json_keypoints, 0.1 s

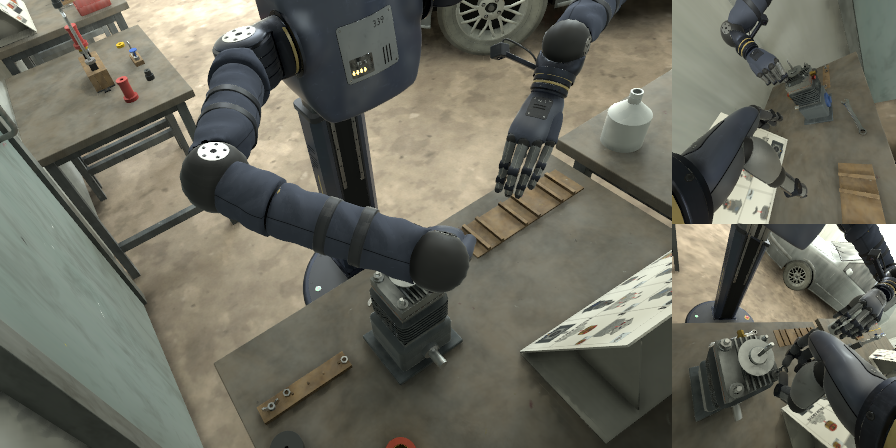R 520 -163 219, -3 3 -100, -71 71 4, 2, tips 17 34 106, 18 58 108, 7 45 64, -10 42 57, -22 42 52. L 440 75 248, 3 -19 -98, -47 87 -18, 96, tips 15 14 122, 21 -109 123, 4 -109 124, -13 -109 121, -28 -107 100. Base. Camera 896 -456 894, -63 25 -74, 52 84 -16
{"right": {"points": [523.9, -166.1, 339.1, 527.6, -170.6, 218.8, 511.9, -154.8, 219.7], "thumb": [17.3, 33.9, 106.1], "index": [18.3, 57.7, 108.1], "middle": [6.6, 44.7, 64.1], "ring": [-10.3, 41.9, 56.9], "little": [-21.8, 41.5, 51.8]}, "left": {"points": [435.8, 97.5, 365.4, 412.9, 125.5, 237.1, 467.0, 25.0, 258.0], "thumb": [15.3, 14.4, 121.7], "index": [21.3, -108.5, 123.1], "middle": [3.7, -108.9, 123.9], "ring": [-12.8, -109.4, 120.8], "little": [-27.9, -106.8, 100.0]}, "base": [0.0, 0.0, 0.000]}

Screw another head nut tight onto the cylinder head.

{"right": {"points": [524.8, -163.2, 338.2, 527.6, -171.7, 218.1, 513.4, -157.5, 218.4], "thumb": [17.1, 36.6, 104.3], "index": [19.4, 53.6, 106.5], "middle": [6.6, 44.8, 64.1], "ring": [-10.5, 42.1, 56.8], "little": [-21.4, 41.5, 51.7]}, "left": {"points": [435.8, 97.6, 365.4, 412.9, 125.6, 237.1, 467.0, 25.1, 258.1], "thumb": [15.4, 14.5, 121.7], "index": [21.4, -108.5, 123.2], "ring": [-12.8, -109.6, 120.7], "little": [-28.1, -107.2, 99.4]}}
